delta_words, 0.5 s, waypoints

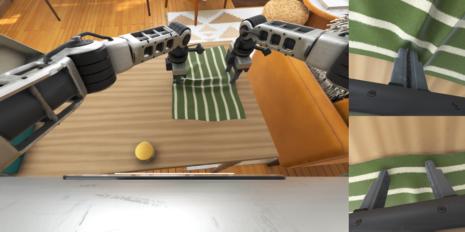R 242 503 455, 0 100 0, 13 0 -99, 55. L 14 507 429, 1 100 0, 12 0 -99, 3. Base. Head 0 63. Camera 521, 0 89 45, 100 0 0

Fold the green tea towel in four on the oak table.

R down 9 tipaway 0 L left 1 down 3 near 1 tipaway 0 open 3 B500500500 E501500
